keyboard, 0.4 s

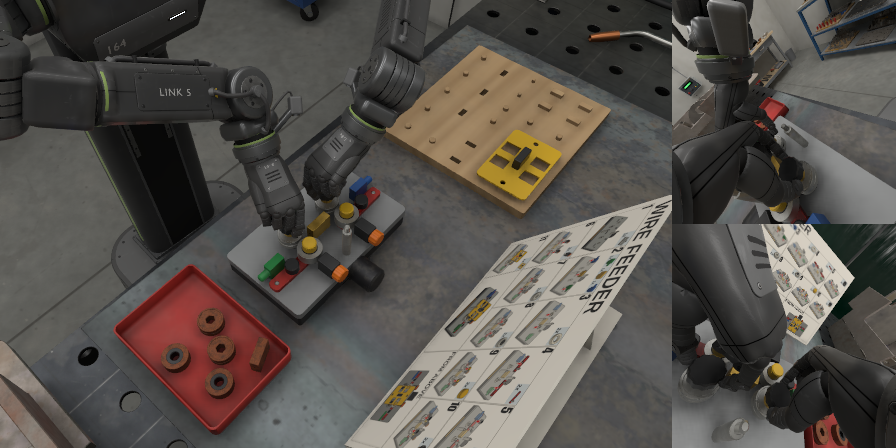R -71 677 480, 0 100 0, 49 0 -87, 17, tips 11 18 104, 12 59 105, 5 37 54, -8 35 48, -18 34 44. L -16 676 543, 0 100 1, 83 0 56, 16, tips 14 -20 104, 13 -60 106, 6 -37 54, -8 -34 49, -18 -33 44. Base. Camera 778, 0 82 58, 100 0 0

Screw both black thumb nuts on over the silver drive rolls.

R> f1 q40 z6 thumb 0 -7 0 index 0 5 0 middle 0 0 2 ring 0 0 2 little 0 0 1 L> w1 q40 z6 thumb 0 5 0 index 0 -4 -1
